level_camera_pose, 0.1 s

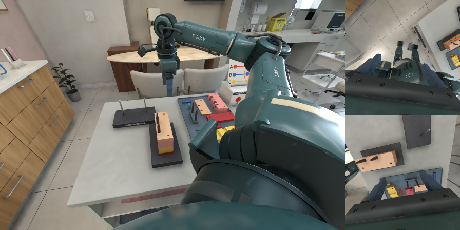R -22 267 495, -1 100 0, -21 0 98, 89. L -260 -11 -48, 0 100 0, 62 0 79, 110. Base. Head -52 40. Camera 1376, 0 64 77, 100 0 0
R495567374499600500479500598089 L435497238500600500562500579110 B500500500 E500500

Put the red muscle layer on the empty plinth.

R507569376500600500479500598085
